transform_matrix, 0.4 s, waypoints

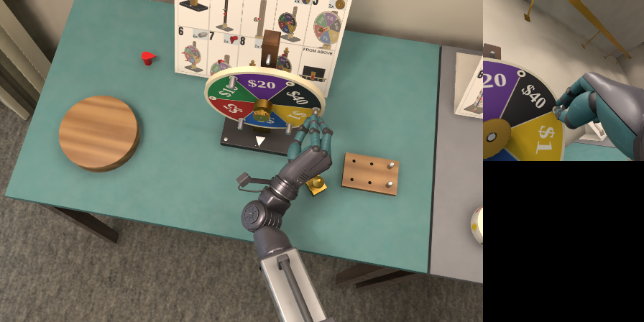R 791 8 240, 95 -29 -7, -16 -69 71, 5, tips 14 37 122, 23 55 121, 6 58 122, -8 30 66, -17 31 59. Base. Camera 422 194 1131, 32 -3 -95, -11 -99 0
matrix: 0.257 -0.159 0.953 0.791 0.663 -0.688 -0.294 0.008 0.703 0.708 -0.071 0.240; gripper: 0.005; thumb: 0.014 0.037 0.122; index: 0.023 0.055 0.121; middle: 0.006 0.058 0.122; ring: -0.008 0.030 0.066; little: -0.017 0.031 0.059
base: 0.000 0.000 0.000

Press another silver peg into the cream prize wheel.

matrix: 0.257 -0.154 0.954 0.795 0.664 -0.689 -0.290 0.007 0.702 0.708 -0.075 0.241; gripper: 0.000; thumb: 0.014 0.048 0.117; index: 0.023 0.051 0.120; middle: 0.006 0.052 0.119; ring: -0.008 0.029 0.063; little: -0.016 0.031 0.058
